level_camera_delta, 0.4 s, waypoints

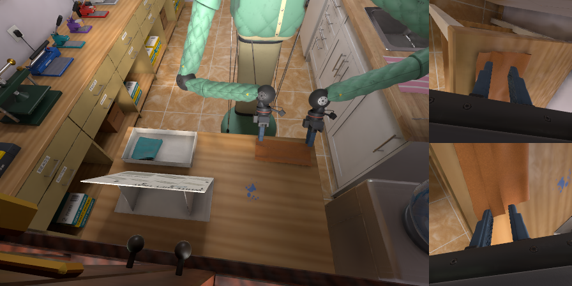R 185 826 537, -6 81 -58, -9 -58 -81, 26. L 411 825 499, -7 82 -57, -10 -57 -81, 26. Base. Camera 868, -4 85 53, 100 5 0

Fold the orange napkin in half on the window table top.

R504498493528500497513 L494497494529500496513 B500500500
